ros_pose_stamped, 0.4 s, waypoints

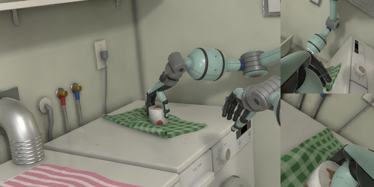R 574 -547 39, -1 0 -100, 56 -83 -1, 70, tips 16 8 125, 21 96 127, 4 90 125, -12 89 121. L 465 -81 125, 29 -50 -81, 32 85 -41, 25, tips 15 -27 124, 21 -67 125, 4 -66 125, -13 -67 122. Camera 893 966 501, -16 -96 -24, -98 19 -10
right_pose: {position: {x: 0.5744, y: -0.5472, z: 0.0394}, orientation: {x: -0.956, y: -0.295, z: 0.005, w: 0.001}}
right_gripper: {position: 0.0703}
right_thumb: {thumb_x: 0.0157, thumb_y: 0.0078, thumb_z: 0.1246}
right_index: {index_x: 0.0212, index_y: 0.0963, index_z: 0.1269}
right_middle: {middle_x: 0.0039, middle_y: 0.0901, middle_z: 0.1254}
right_ring: {ring_x: -0.0124, ring_y: 0.0889, ring_z: 0.1214}
left_pose: {position: {x: 0.4646, y: -0.0808, z: 0.1247}, orientation: {x: 0.123, y: 0.944, z: -0.242, w: 0.186}}
left_gripper: {position: 0.0245}
left_thumb: {thumb_x: 0.0150, thumb_y: -0.0269, thumb_z: 0.1240}
left_index: {index_x: 0.0208, index_y: -0.0665, index_z: 0.1251}
left_middle: {middle_x: 0.0040, middle_y: -0.0663, middle_z: 0.1253}
left_ring: {ring_x: -0.0126, ring_y: -0.0667, ring_z: 0.1218}

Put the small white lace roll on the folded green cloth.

right_pose: {position: {x: 0.5746, y: -0.5475, z: 0.0395}, orientation: {x: -0.956, y: -0.295, z: 0.005, w: 0.001}}
right_gripper: {position: 0.0852}
right_thumb: {thumb_x: 0.0157, thumb_y: -0.0050, thumb_z: 0.1246}
right_index: {index_x: 0.0213, index_y: 0.1021, index_z: 0.1256}
right_middle: {middle_x: 0.0039, middle_y: 0.0998, middle_z: 0.1254}
right_ring: {ring_x: -0.0124, ring_y: 0.1004, ring_z: 0.1214}
left_pose: {position: {x: 0.4644, y: -0.0812, z: 0.1253}, orientation: {x: 0.123, y: 0.944, z: -0.242, w: 0.186}}
left_gripper: {position: 0.0247}
left_thumb: {thumb_x: 0.0149, thumb_y: -0.0270, thumb_z: 0.1240}
left_index: {index_x: 0.0206, index_y: -0.0670, index_z: 0.1252}
left_middle: {middle_x: 0.0042, middle_y: -0.0667, middle_z: 0.1252}
